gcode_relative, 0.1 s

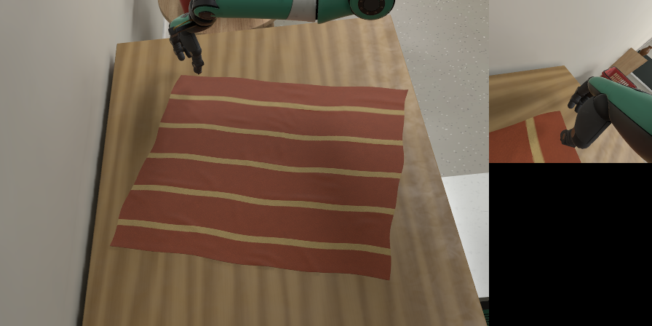R 808 -193 65, -1 0 -100, 48 -88 -1, 55, tips 21 21 153, 30 96 154, 6 96 154. Camera 618 1505 1304, 4 -72 -69, -99 4 -10

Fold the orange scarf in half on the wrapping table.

G91 G1 X8.1 Y-2.0 Z-11.9 A0.0 B-0.3 C-0.5 S55.4
